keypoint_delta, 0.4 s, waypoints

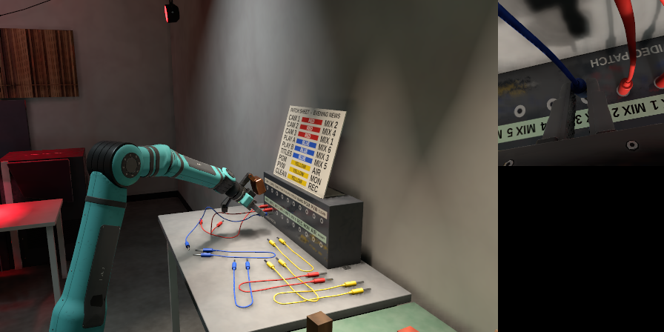R 45 524 1578, 68 68 26, -35 -1 94, 13. Camera 604, 0 20 98, 100 1 0

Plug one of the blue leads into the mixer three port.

R503502501495500513504500488
